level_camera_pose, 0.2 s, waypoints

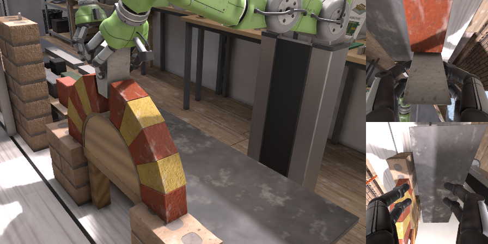R -260 296 1066, 16 97 -20, 77 0 64, 70, tips 18 -43 146, 18 42 146, -18 43 146, -18 -43 146. L -152 228 741, -38 80 46, -77 0 -64, 49, tips 18 32 146, 18 -32 146, -18 -32 146, -18 33 146. Base. Camera 550, 1 44 90, 100 -3 0
R435574517516597480577500564070t500500500i500500500m500500500r500500500 L462557435462580546423500436049t500500500i500500500m500500500r500500500 B500500500

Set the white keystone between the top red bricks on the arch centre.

R435574517516597480577501564071i500501500r500499500 L462561435463581546422501437034t500467487i500546478m500545479r500454479
